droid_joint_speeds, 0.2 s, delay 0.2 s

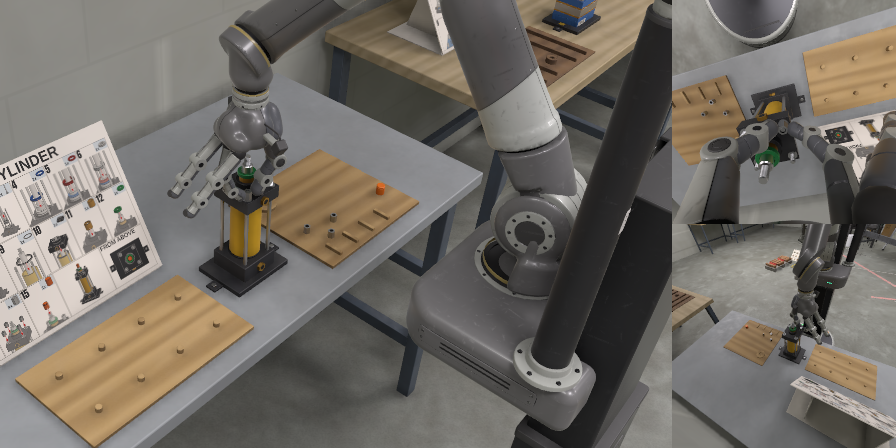R joints -14 24 -7 110 -10 53 -82, 558 65 220, 0 -1 -100, 31 95 -1, 11, tips 0 -20 176, 30 125 157, 0 15 179, -30 125 157. Torso joints 830. Base. Camera -253 967 1101, 44 -65 -62, -78 -62 10

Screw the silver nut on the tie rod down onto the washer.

[-0.38, 0.05, -0.48, 0.00, 0.29, 0.05, 1.79, 1.00, 0.000, 0.006, -0.001, 0.000, -0.009, 0.003, 0.000, -0.003, -0.002, 0.000, -0.001, 0.001, -0.002, 0.000, 0.000, 0.00]
